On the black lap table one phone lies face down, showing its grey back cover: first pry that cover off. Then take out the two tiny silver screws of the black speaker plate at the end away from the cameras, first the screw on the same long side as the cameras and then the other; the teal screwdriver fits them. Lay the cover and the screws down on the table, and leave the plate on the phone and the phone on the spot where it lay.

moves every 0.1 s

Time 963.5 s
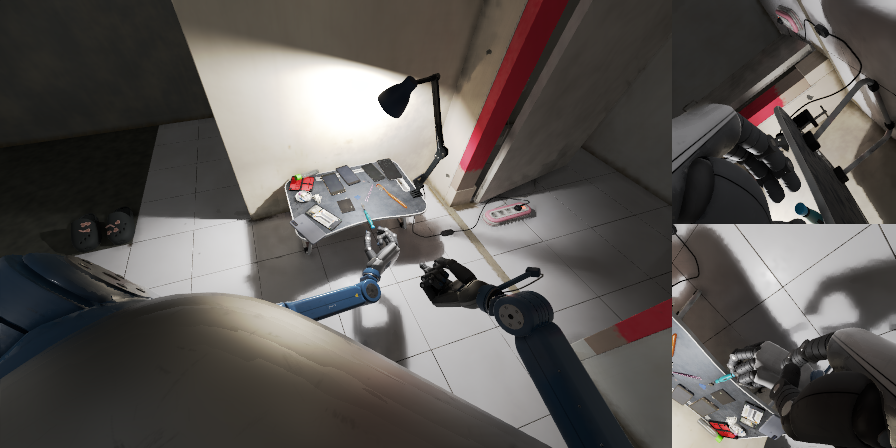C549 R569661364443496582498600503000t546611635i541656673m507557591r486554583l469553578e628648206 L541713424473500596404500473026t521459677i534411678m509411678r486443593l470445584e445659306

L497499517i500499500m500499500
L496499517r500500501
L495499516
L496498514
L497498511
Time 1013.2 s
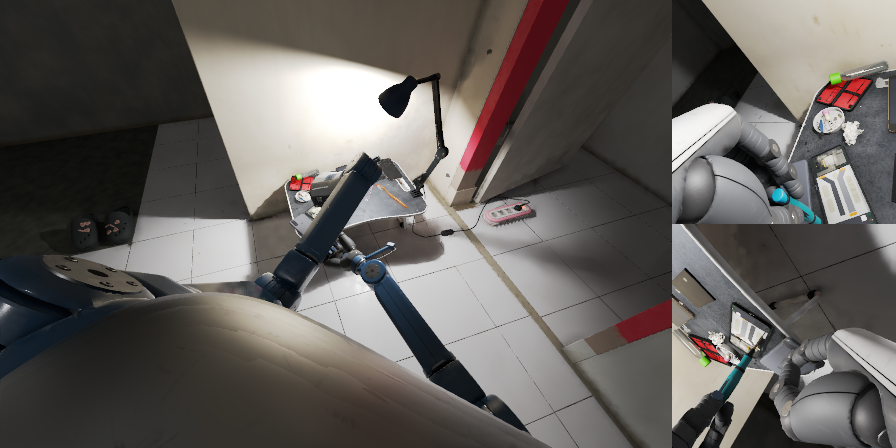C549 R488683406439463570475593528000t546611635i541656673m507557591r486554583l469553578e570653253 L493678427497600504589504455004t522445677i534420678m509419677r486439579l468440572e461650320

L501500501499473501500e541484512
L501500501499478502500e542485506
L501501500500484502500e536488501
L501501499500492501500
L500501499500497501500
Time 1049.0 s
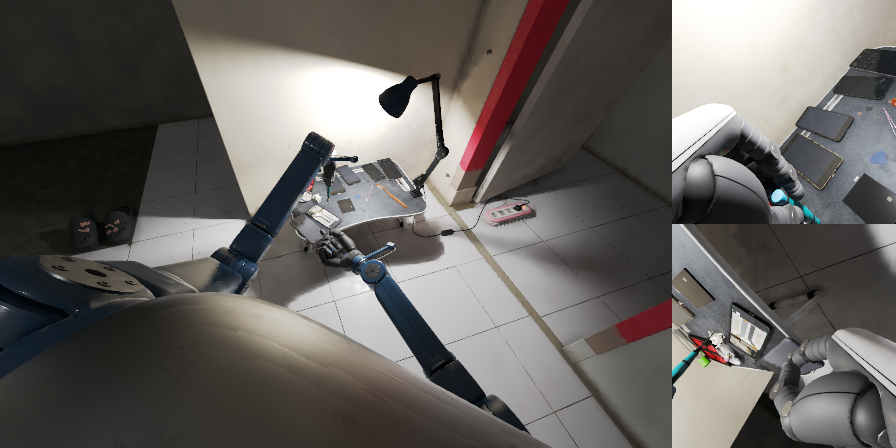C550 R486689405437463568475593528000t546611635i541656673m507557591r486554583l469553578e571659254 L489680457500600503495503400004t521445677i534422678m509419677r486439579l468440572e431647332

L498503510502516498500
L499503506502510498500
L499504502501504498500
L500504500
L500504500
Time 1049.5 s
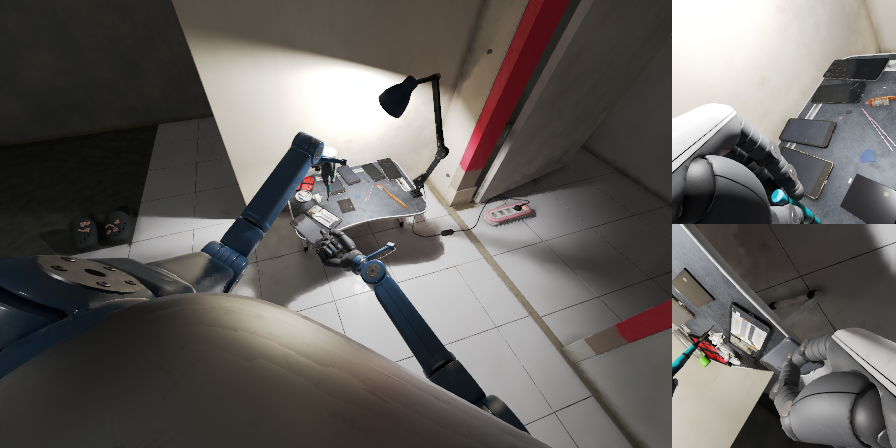C550 R486689405437463568475593528000t546611635i541656673m507557591r486554583l469553578e571659254 L488683460502600504478504402004t521445677i534422678m509419677r486439579l468440572e426645334

L500503499
L500502499
hold
hold
hold
L500499499
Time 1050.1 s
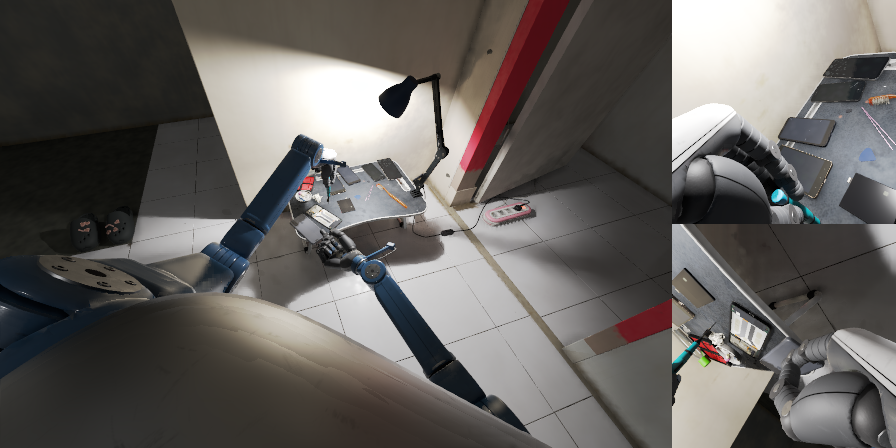C550 R486689405437463568475593528000t546611635i541656673m507557591r486554583l469553578e571659254 L488684460503600504479505402004t521445677i534422678m509419677r486439579l468440572e426645333

L500500499
hold
hold
hold
L501499499
hold
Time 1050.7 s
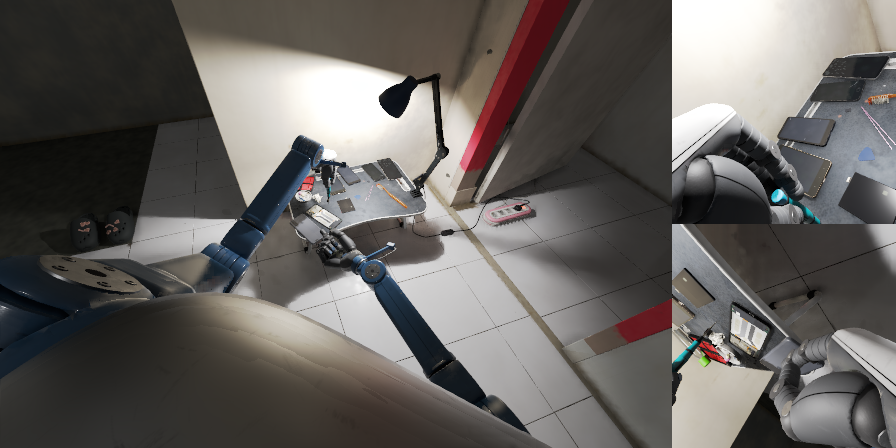C550 R486688405437463568475593528000t546611635i541656673m507557591r486554583l469553578e571659254 L488685460503600504479505402004t521445677i534422678m509419677r486439579l468440572e426645333

hold
L500499500t499486496
hold
hold
hold
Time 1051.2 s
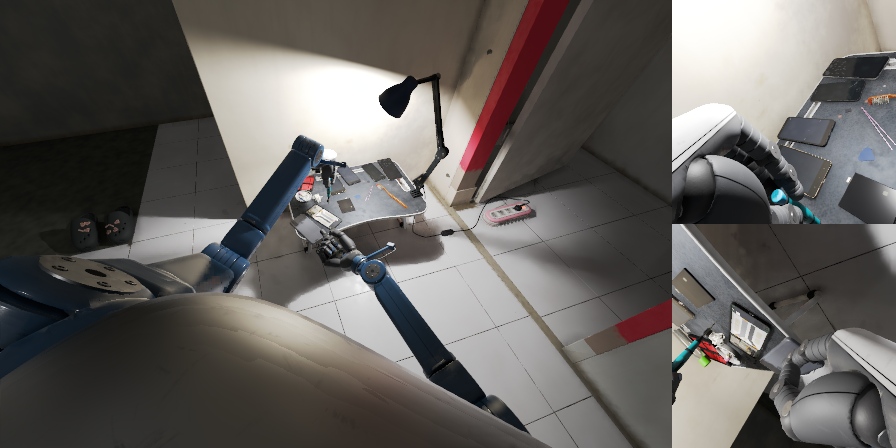C550 R486689405437463568475593528000t546611635i541656673m507557591r486554583l469553578e571659254 L488685460503600504479505402003t521445677i534422678m509418677r486439579l468440572e427645333

hold
hold
hold
hold
hold
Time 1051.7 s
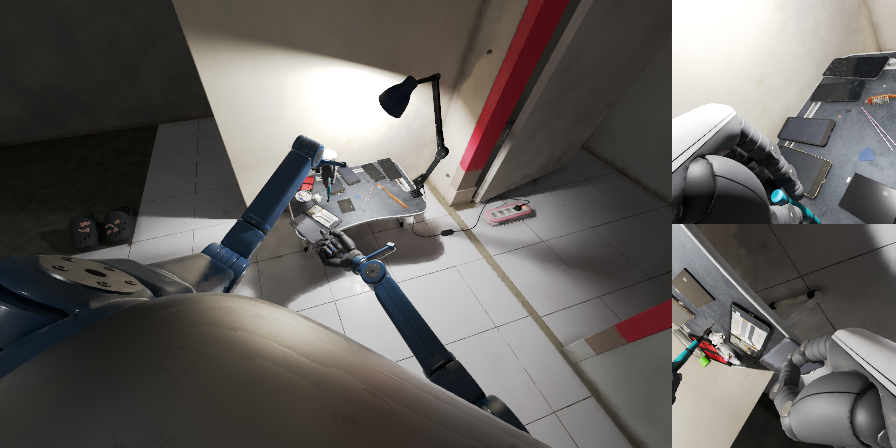C550 R486689405437463568475593528000t546611635i541656673m507557591r486554583l469553578e571659254 L488685460503600504479505402003t520445677i534422678m509418677r486439579l468440572e427645333

L500499499
hold
Lt501487495
hold
Lt501489496i499502499m500509496
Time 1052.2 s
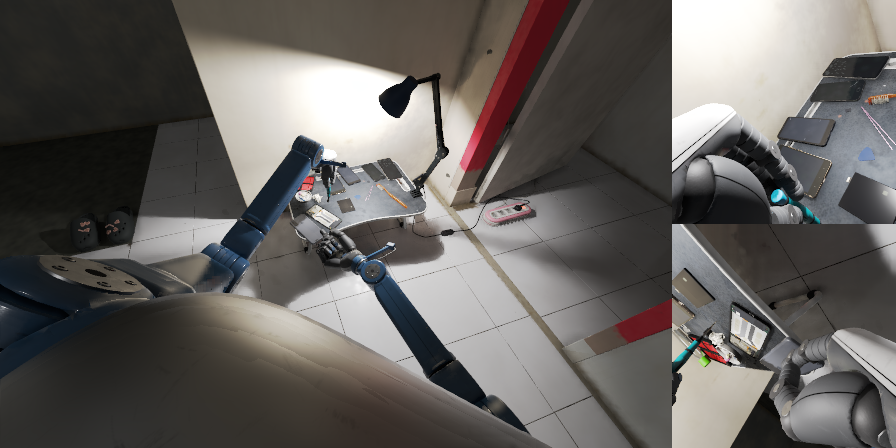C550 R486689405437463568475593528000t546611635i541656673m507557591r486554583l469553578e571659254 L488685460503600504479505402003t521445676i533422678m509418677r486439579l468440572e426645333

hold
hold
Lt500491497i500501499m500508496
hold
Lm499507497
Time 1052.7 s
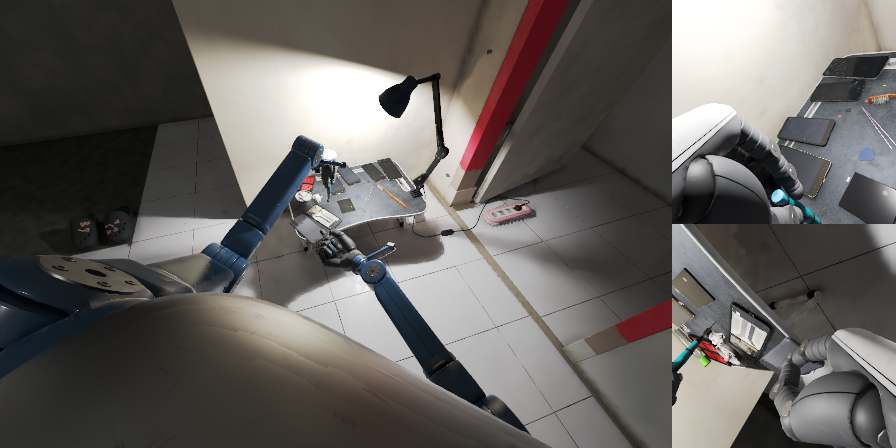C550 R486688405437463568475593528000t546611635i541656673m507557591r486554583l469553578e571659254 L488685460503600504479505402004t521446676i534421677m509419677r486439579l468440572e426645333

Li499502500m499507497
hold
hold
hold
hold
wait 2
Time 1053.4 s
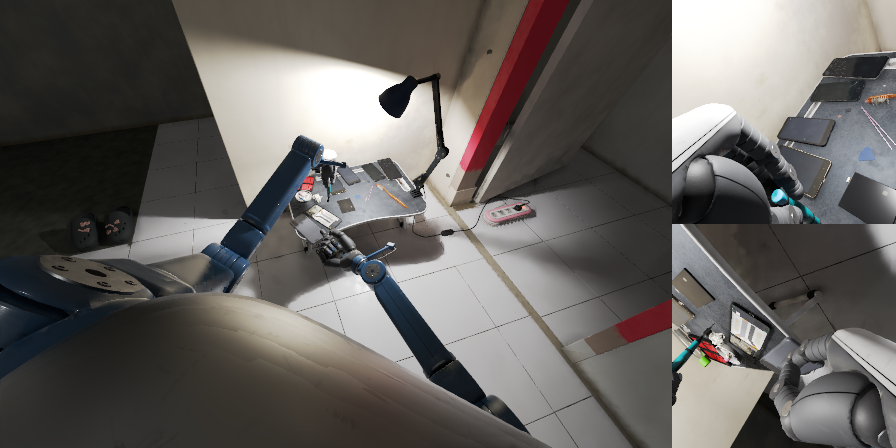C550 R486689405437463568475593528000t546611635i541656673m507557591r486554583l469553578e571659254 L488685460503600504479505402004t521445676i533421678m508419677r486439579l468440572e426645333

hold
hold
hold
hold
hold
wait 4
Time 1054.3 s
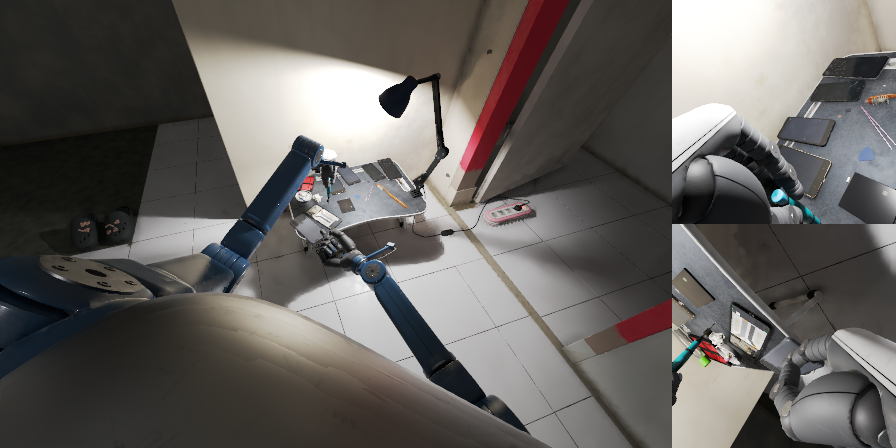C550 R486689405437463568475593528000t546611635i541656673m507557591r486554583l469553578e571659254 L488685460503600504479505402004t521445676i533421678m508419677r486439579l468440572e426645333

hold
hold
hold
hold
hold
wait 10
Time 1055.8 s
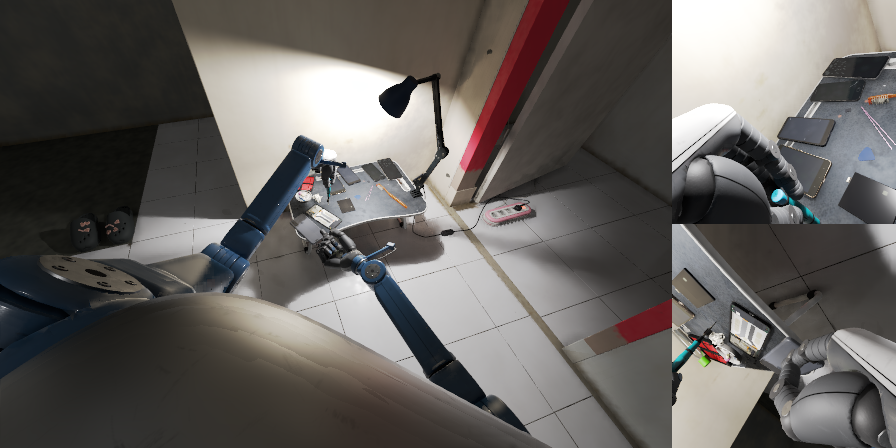C550 R486688405437463568475593528000t546611635i541656673m507557591r486554583l469553578e571659254 L488685460503600504479505402004t521445676i533421678m508419677r486439579l468440572e426645333

hold
hold
hold
hold
Lt501491497
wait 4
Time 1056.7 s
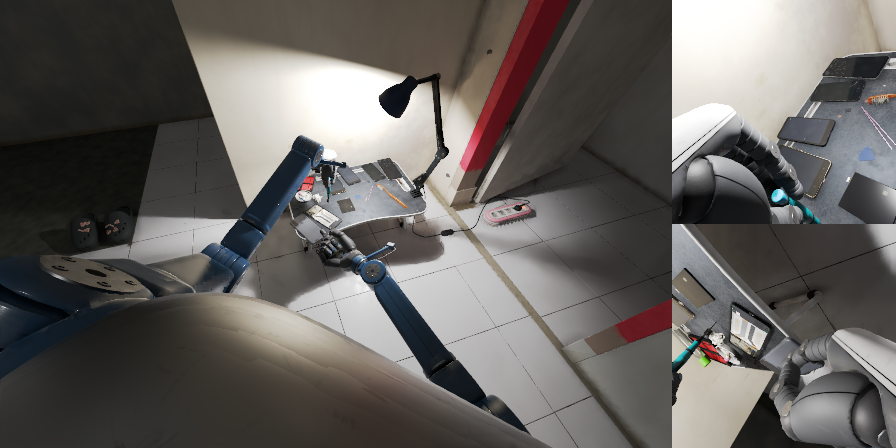C550 R486689405437463568475593528000t546611635i541656673m507557591r486554583l469553578e571659254 L488685460503600504479505402004t521445676i533421678m508419677r486439579l468440572e426645333

hold
hold
hold
hold
hold
hold
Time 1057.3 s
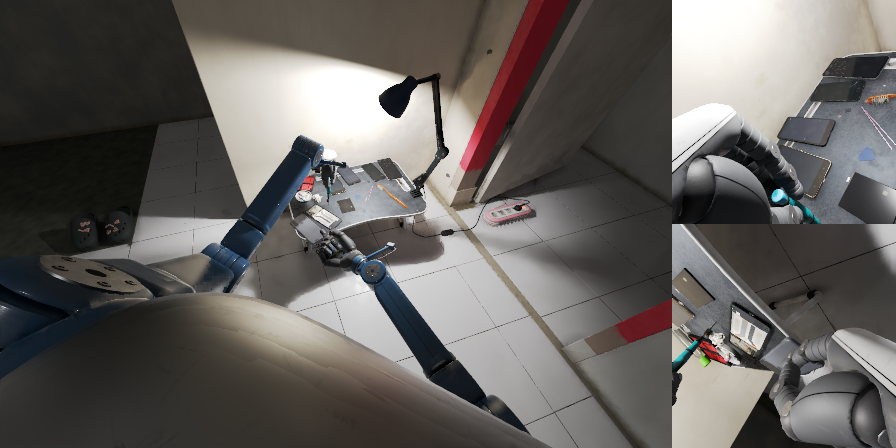C550 R486689405437463568475593528000t546611635i541656673m507557591r486554583l469553578e571659254 L488685460503600504479505402004t521445676i533421678m508419677r486439579l468440572e426645333

hold
hold
hold
hold
hold
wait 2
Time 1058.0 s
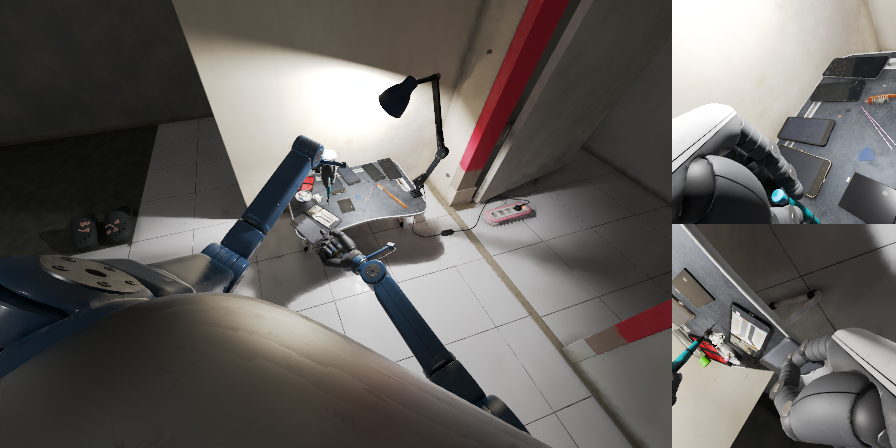C550 R486689405437463568475593528000t546611635i541656673m507557591r486554583l469553578e571659254 L488685460503600504479505402004t521445676i533421678m508419677r486439579l468440572e426645333

hold
hold
hold
hold
hold
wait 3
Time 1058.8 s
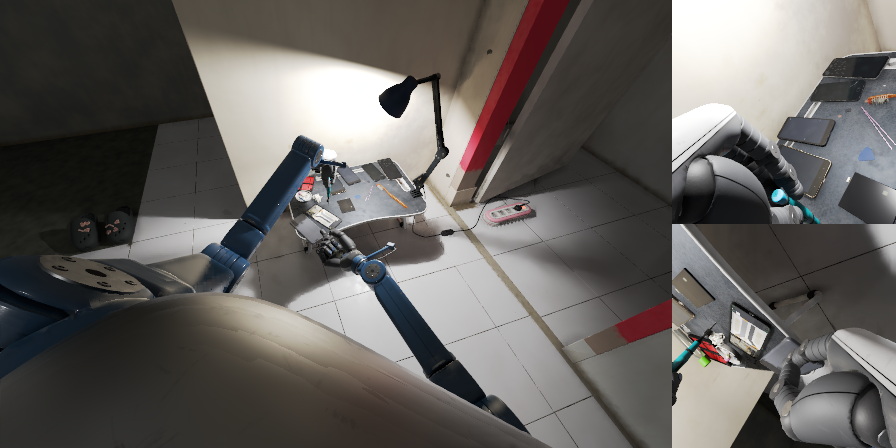C550 R486689405437463568475593528000t546611635i541656673m507557591r486554583l469553578e571659254 L488685460503600504479505402004t521445676i533421678m508419677r486439579l468440572e426645333

L501499499
L501499498
L502499498
L502499498
hold
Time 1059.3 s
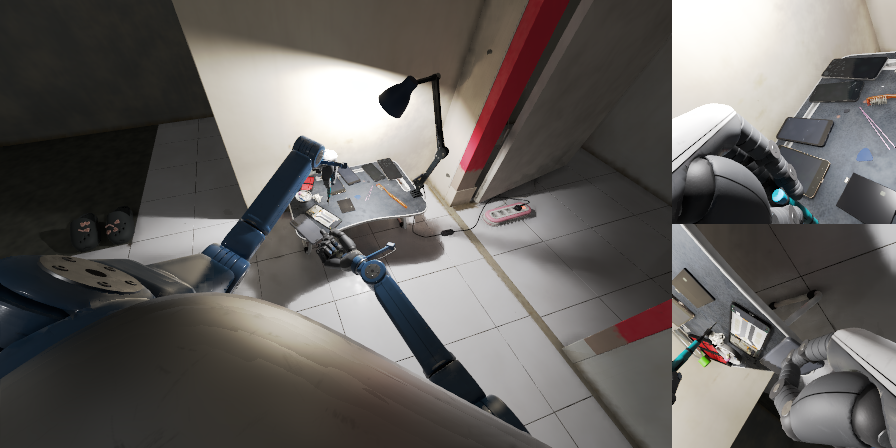C550 R486689405437463568475593528000t546611635i541656673m507557591r486554583l469553578e571659254 L489685460503600504479505402004t521445676i533421678m508419677r486439579l468440572e427646333

hold
L500499499
hold
hold
hold
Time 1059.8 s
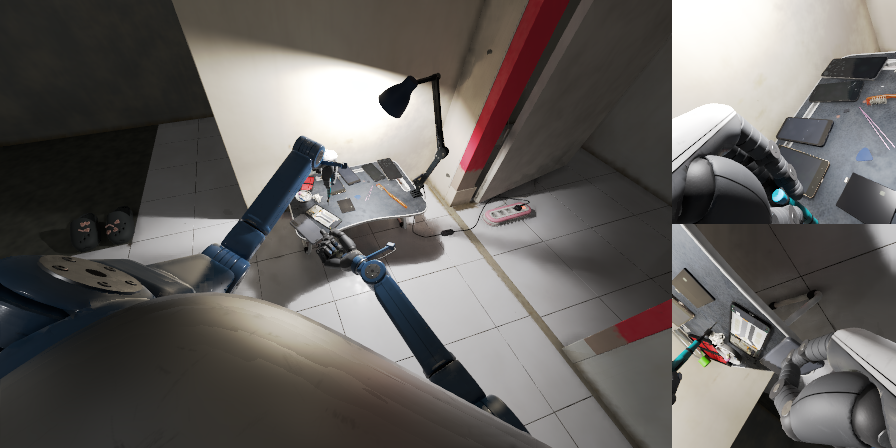C550 R486689405437463568475593528000t546611635i541656673m507557591r486554583l469553578e571659254 L489685460503600504479505402004t521446676i533421678m508419677r486439579l468440572e427646333

hold
hold
hold
Li499503499
Lt501489497i499504498m500508497
Lt501487496i499505498
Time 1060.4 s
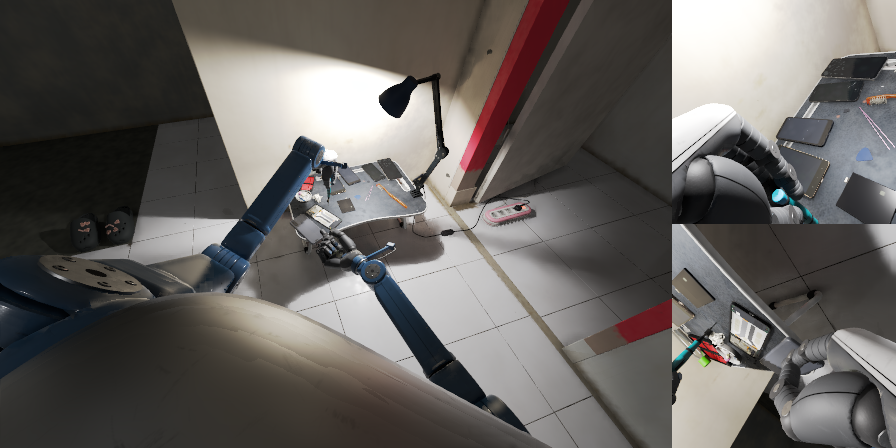C550 R486689405437463568475593528000t546611635i541656673m507557591r486554583l469553578e571659254 L489685460503600504479505402004t521446676i533421678m509419677r486439579l468440572e427646333

hold
Lt501486496
hold
hold
hold
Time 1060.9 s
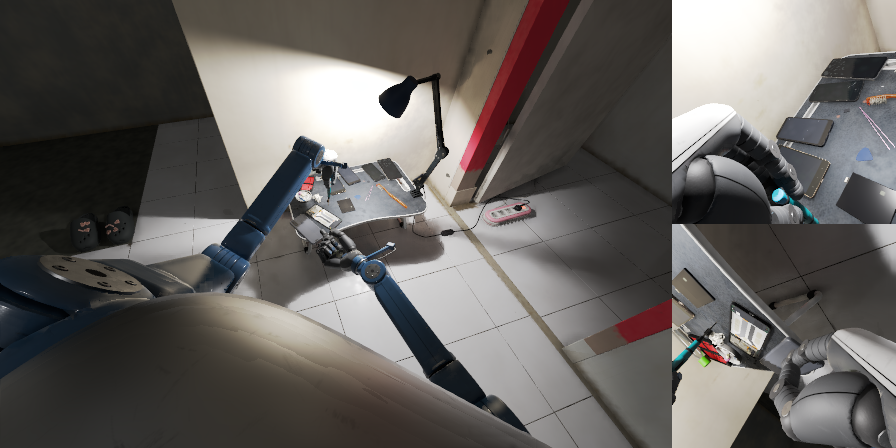C550 R486688405437463568475593528000t546611635i541656673m507557591r486554583l469553578e571659254 L489685460503600504479505402004t521445676i533421677m509419677r486439579l468440572e427646333

hold
hold
hold
hold
hold
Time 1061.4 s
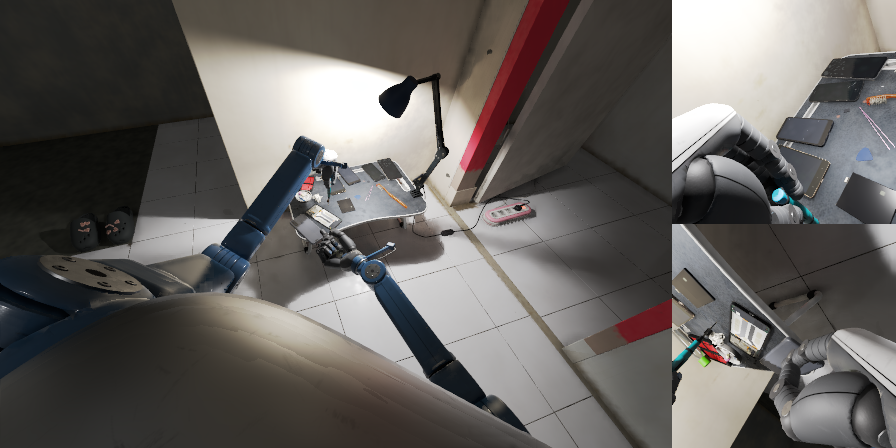C550 R486688405437463568475593528000t546611635i541656673m507557591r486554583l469553578e571659254 L489685460503600504479505402004t521445676i533421677m509419677r486439579l468440572e427646333

hold
hold
hold
hold
hold
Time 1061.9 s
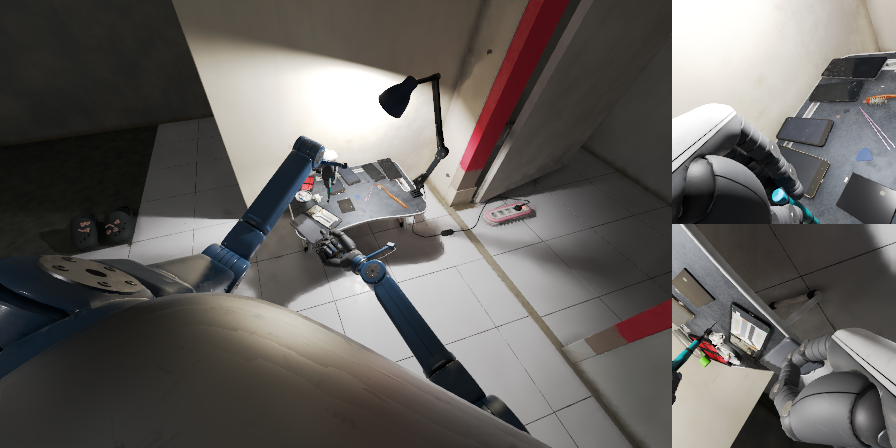C550 R486688405437463568475593528000t546611635i541656673m507557591r486554583l469553578e571659254 L489685460503600504479505402004t521445676i533421677m509419677r486439579l468440572e427646333

hold
L499499501
L494499507
L489498513
L490493512t502487496m499509496
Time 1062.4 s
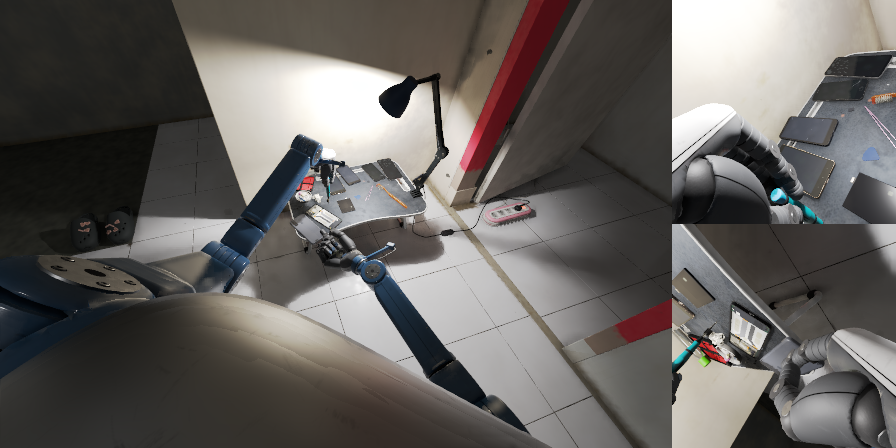C549 R492684408437463568475593528000t546611635i541656673m507557591r486554583l469553578e579654258 L492681465502600504480504402003t521445676i533421677m509418678r486439579l468440572e433640337

L494488506
L498488502
hold
hold
hold
hold
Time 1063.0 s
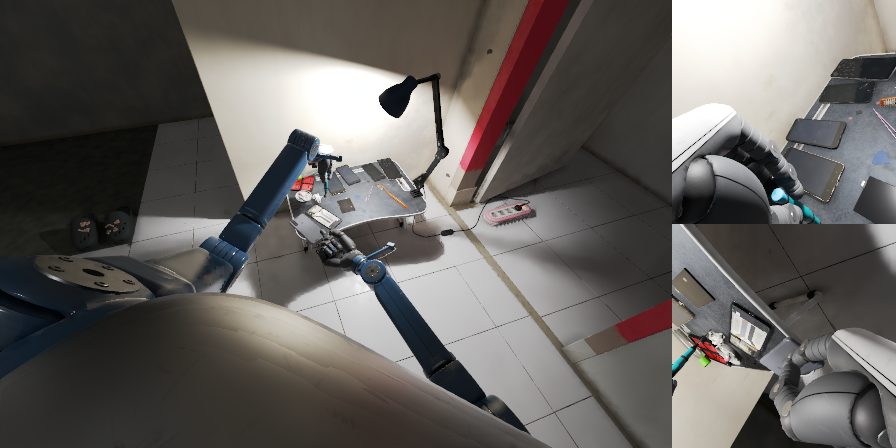C550 R486689405437463568475593528000t546611635i541656673m507557591r486554583l469553578e571659254 L485682464503600504479504402002t521444676i533421678m508420677r486439579l468440572e426643336

L503499494
L507500490
L510502487
L510503487
L507504490
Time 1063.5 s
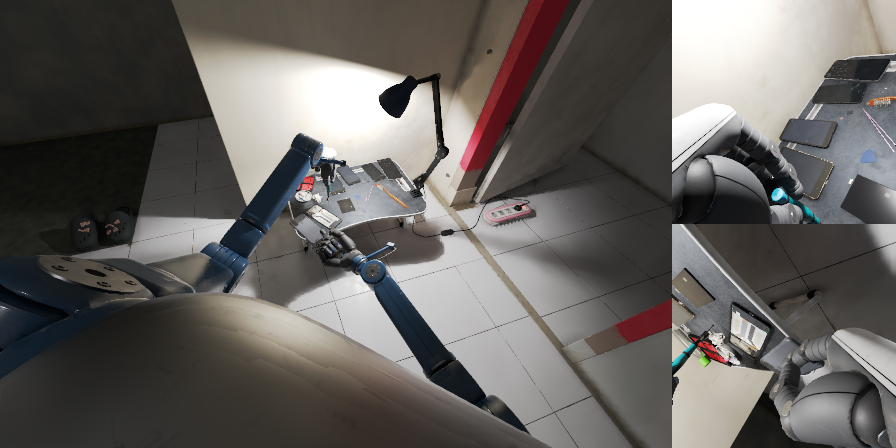C550 R486688405437462568475593528000t546611635i541656673m507557591r486554583l469553578e571659254 L488683460503600505479505402002t521444676i533421678m508420677r486439579l468440572e426645333

L503504494
L501502498
L501501499
hold
hold
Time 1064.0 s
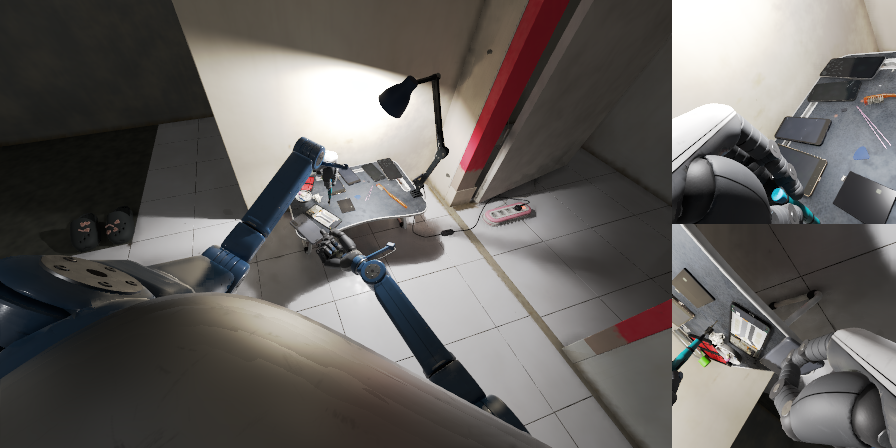C550 R486689405437463568475593528000t546611635i541656673m507557591r486554583l469553578e571659254 L489685458503600504479505402002t521444676i533421678m508420677r486439579l468440572e427646332

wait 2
L499499501
L494499508
L489498515
L489493513
L494488507
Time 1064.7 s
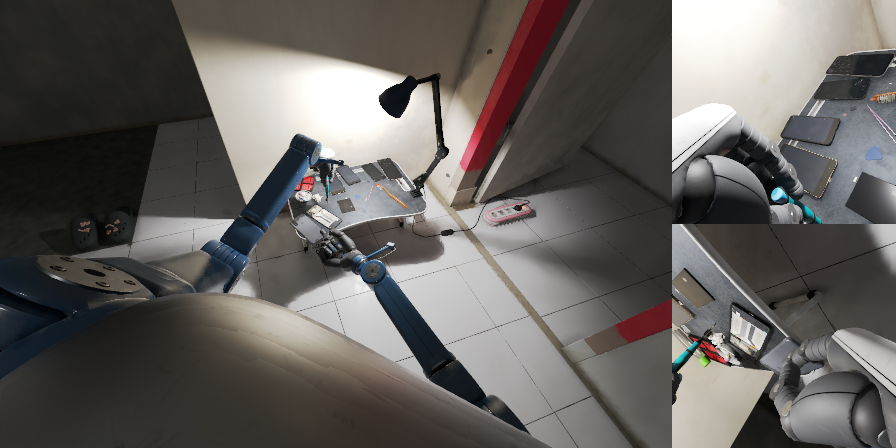C550 R486689405437463568475593528000t546611635i541656673m507557591r486554583l469553578e571659254 L486685463503600503479504402002t521444676i534421678m508420677r486439579l468440572e426644335

L498489503
hold
hold
hold
hold
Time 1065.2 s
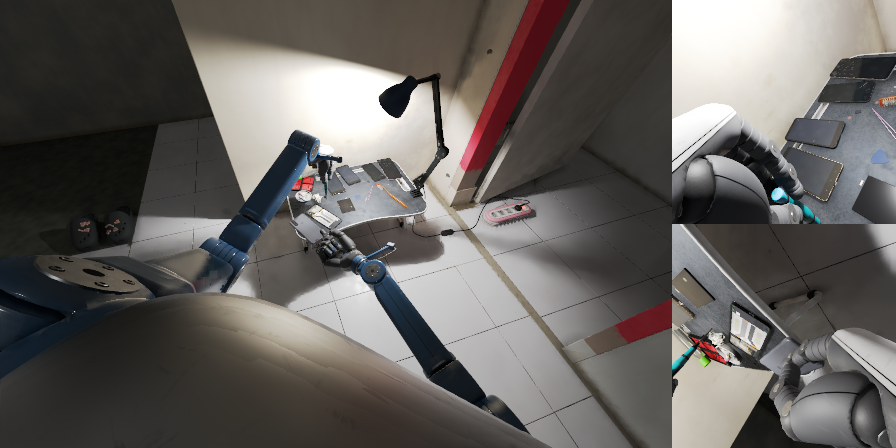C550 R486689405437463568475593528000t546611635i541656673m507557591r486554583l469553578e571659254 L485683464503600504479505402002t521444676i534421678m508420677r486439579l468440572e426643336

L501501498
L502505497
L504505494
L506503491
L511502485
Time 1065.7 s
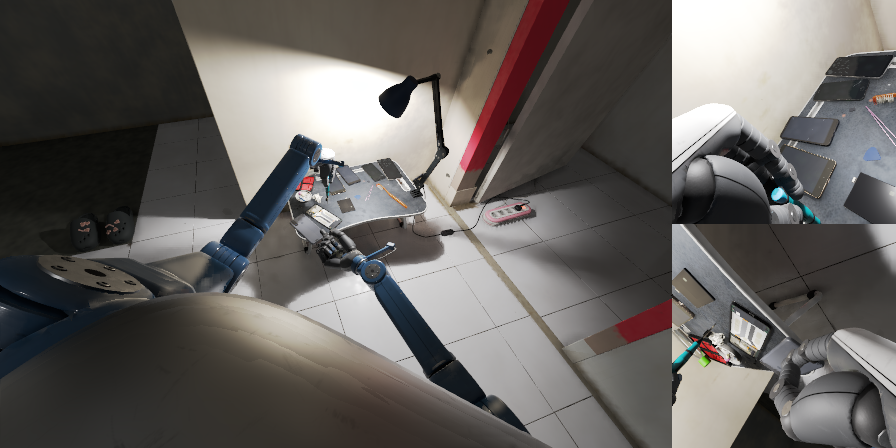C550 R486688405437463568475593528000t546611635i541656673m507557591r486554583l469553578e571659254 L487685461503600504479505402002t521444676i534421678m508420677r486439579l468440572e426645334

L516502480
L517501479t501488496i499506498m500506497
L515498482
L511492485
L508486489
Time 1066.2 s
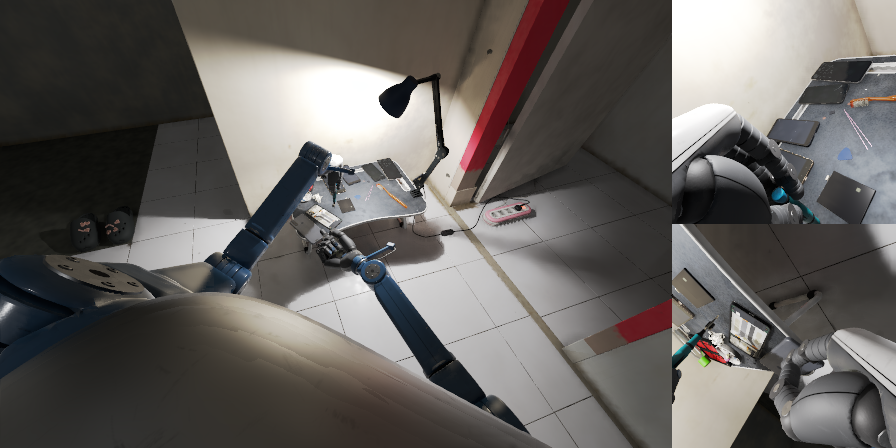C550 R486689405437463568475593528000t546611635i541656673m507557591r486554583l469553578e571659254 L495684452503600505479505402002t521444676i534421678m508421677r486439579l468440572e428649329

L504488494
hold
hold
hold
L498495498500510498500
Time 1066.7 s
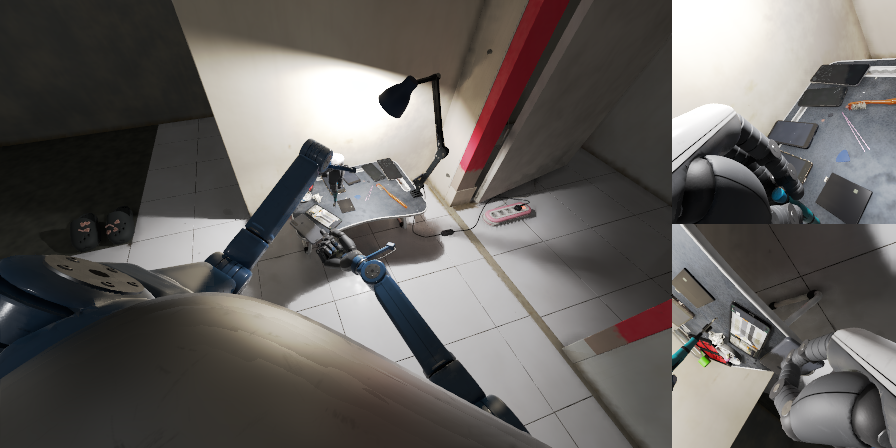C550 R486689405437463568475593528000t546611635i541656673m507557591r486554583l469553578e571659254 L496682451503600504477505403002t521444676i534421678m508421677r486439579l468440572e428649329

L496493495500522496500
L497493494500531497500
L500496493500537498500
L502497493499540499500
L502498493499540499500
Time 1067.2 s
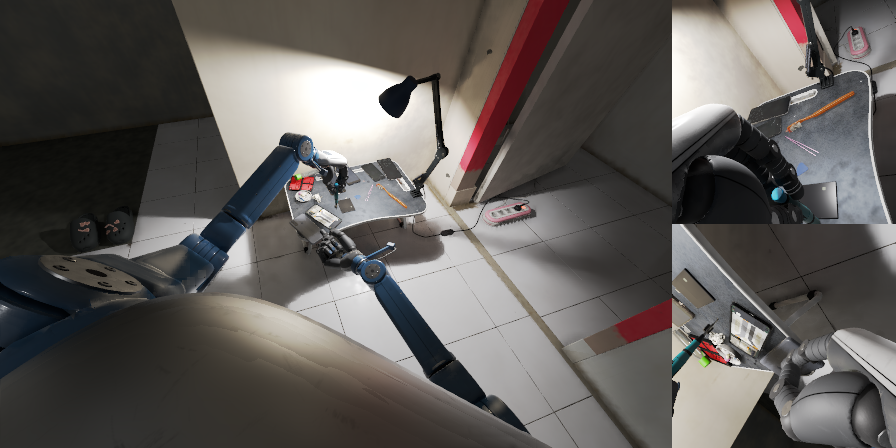C550 R486689405437463568475593528000t546611635i541656673m507557591r486554583l469553578e571659254 L496681447505600500424504435002t521444676i534421678m508421677r486439579l468440572e414640336

L502497494499539498500
L502497494499540498500
L503497494499540498500
L505498493499542499500
L506498492499545500500
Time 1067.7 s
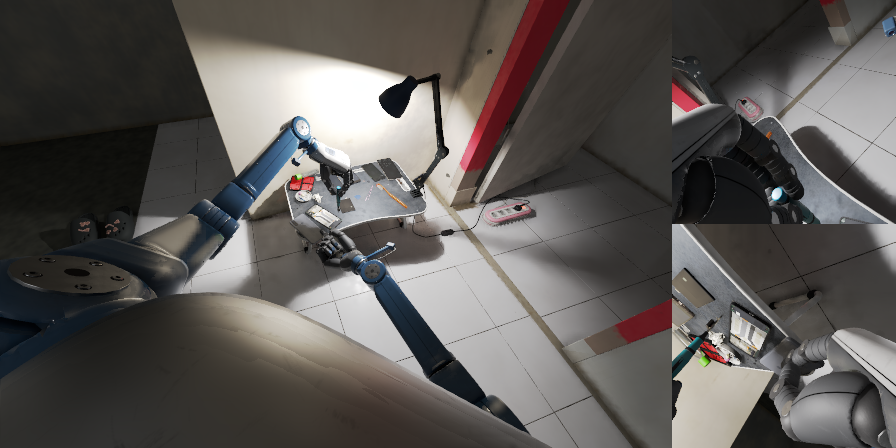C550 R486689405437463568475593528000t546611635i541656673m507557591r486554583l469553578e571659254 L498682443505600495400505507002t521444676i534421678m508421676r486439579l468440572e421627351

L506497493499545500500
L505497493499543500500
L504498494499539501500i498507498m501505498
L504499495499533502500
L503499496499524502500
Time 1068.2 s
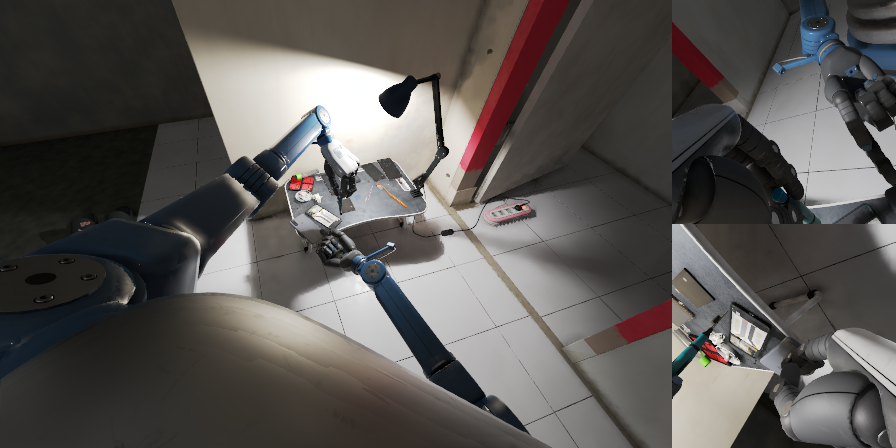C550 R487687406439462569475593528000t546611635i541656673m507557591r486554583l469553578e570657253 L501681441501600492430506571002t521444676i534421678m509420677r486439579l468440572e447606368

L502500497499513502500
L500501497
hold
hold
L500497498
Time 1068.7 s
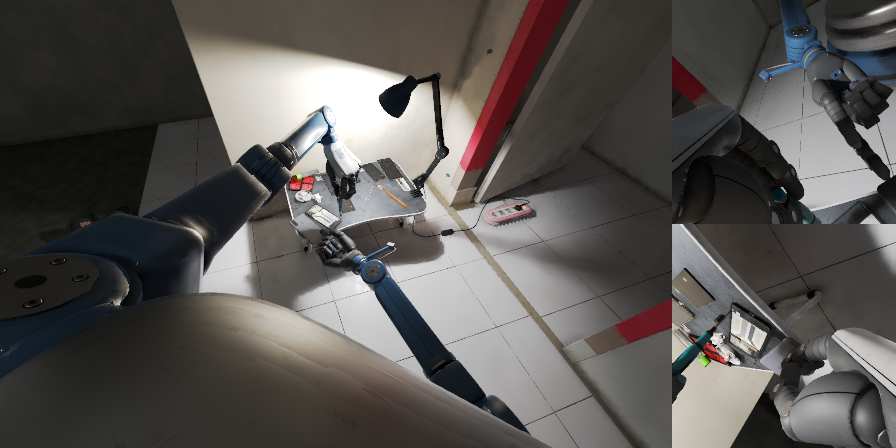C550 R487687406438463569475593528000t546611635i541656673m507557591r486554583l469553578e570657253 L501682440499600491435506576002t521444676i534421678m509420677r486439579l468440572e455600370

hold
hold
L500498498
L500497497
L499497496
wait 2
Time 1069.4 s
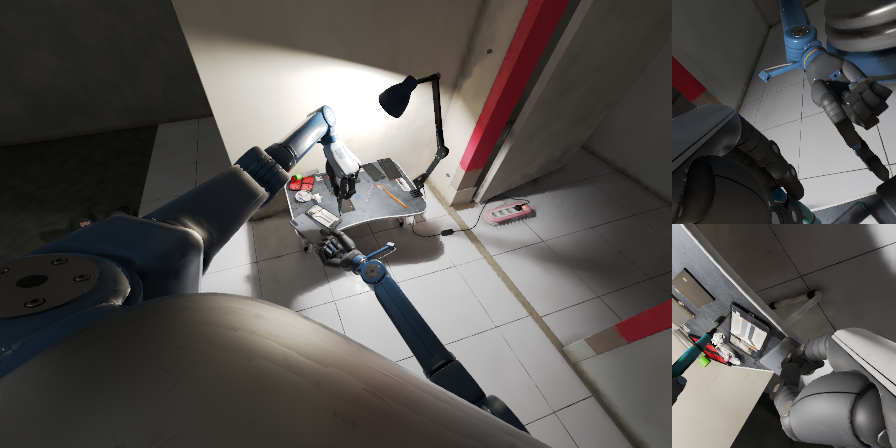C550 R487687406438463569475593528000t546611635i541656673m507557591r486554583l469553578e570657253 L501682440499600492435506575002t521444676i534421678m509420677r486439579l468440572e453601370

hold
L501498498
L502498498
hold
L500499497
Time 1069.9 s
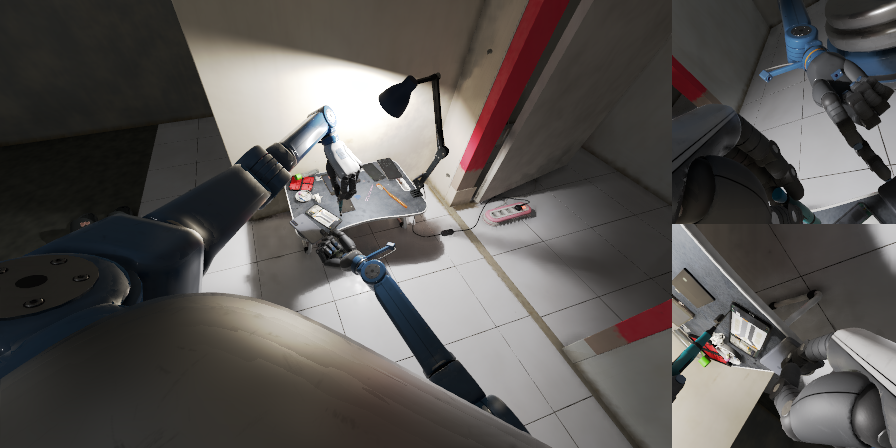C550 R487687406438463569475593528000t546611635i541656673m507557591r486554583l469553578e570657253 L502682440499600491435506576002t521444676i534421678m509420677r486439579l468440572e454600370

L500500497
L500501498
L500501498
hold
L499500498
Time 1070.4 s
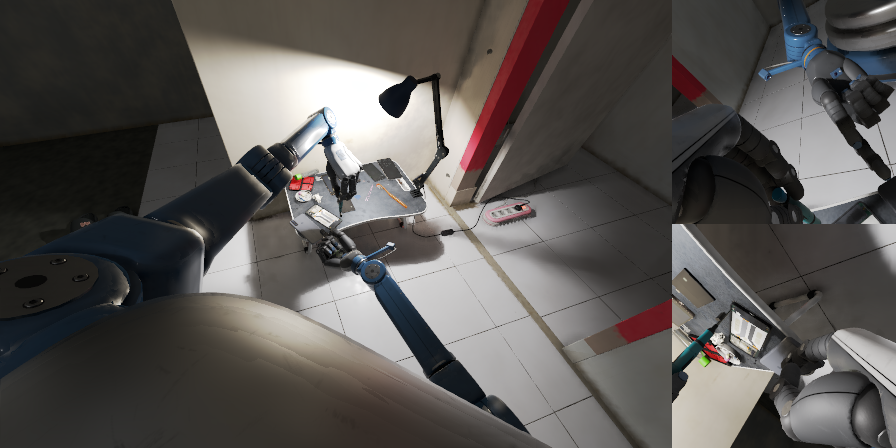C550 R486688405437462568475593528000t546611635i541656673m507557591r486554583l469553578e571659254 L500684440499600491433506574002t521444676i534421678m509420677r486439579l468440572e454601369

L499501498
hold
hold
L499499497
L499497497t502488496i498507497
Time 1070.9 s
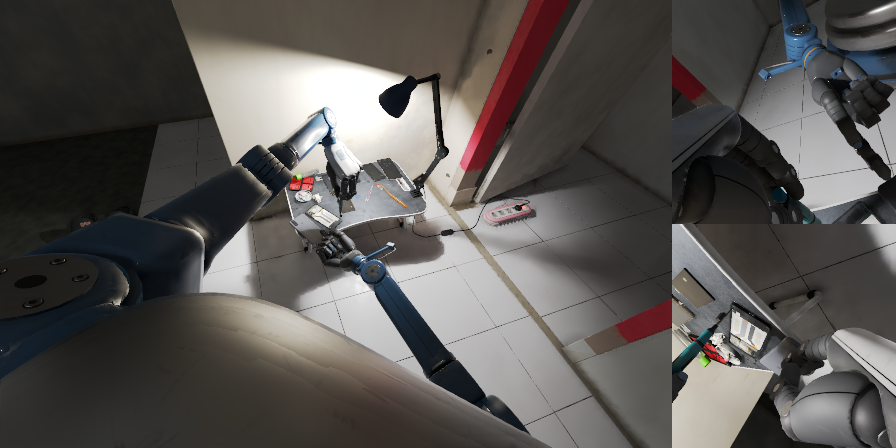C550 R486689405437463568475593528000t546611635i541656673m507557591r486554583l469553578e571659254 L500684440499600491433506574002t521444676i534421678m509420677r486439579l468440572e454601369

L498496498
hold
hold
L500499497
L500500497
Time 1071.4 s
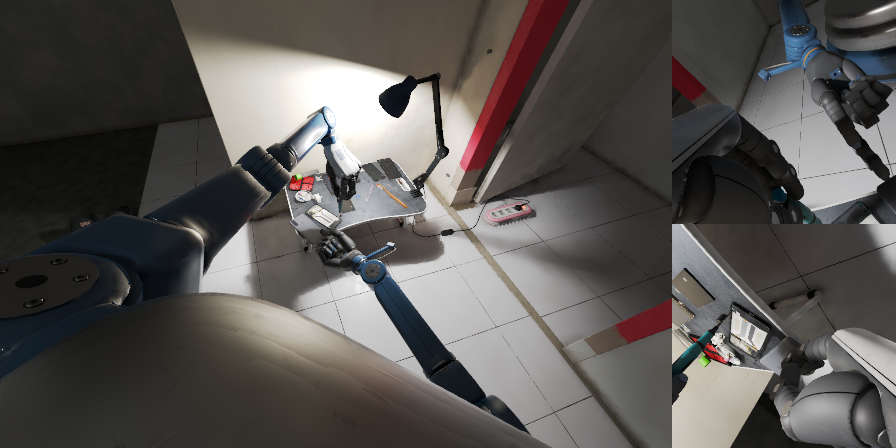C550 R487687406438463569475593528000t546611635i541656673m507557591r486554583l469553578e570657253 L501683440499600491435506575002t521444676i534421678m509420677r486439579l468440572e454600370

L499501498
hold
hold
hold
L500498497
L500496497
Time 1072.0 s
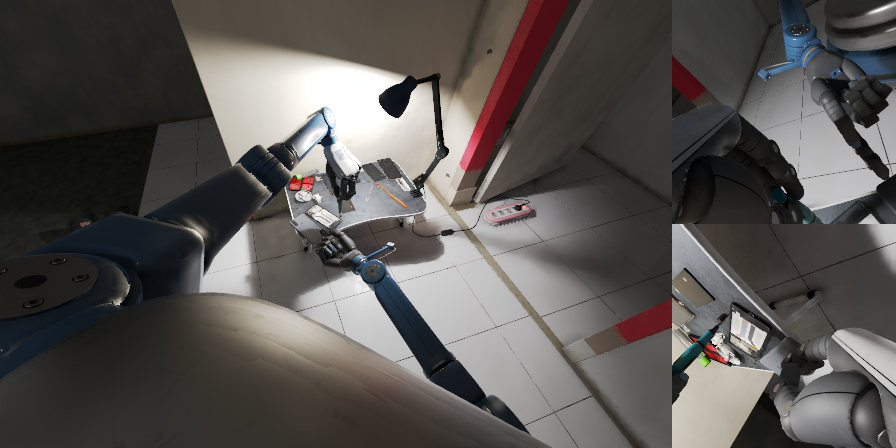C550 R486689405437463568475593528000t546611635i541656673m507557591r486554583l469553578e571659254 L500684440499600491433506574002t521444676i534421677m509420677r486439579l468440572e454601369

L500495498
L500496499
hold
hold
L501498498
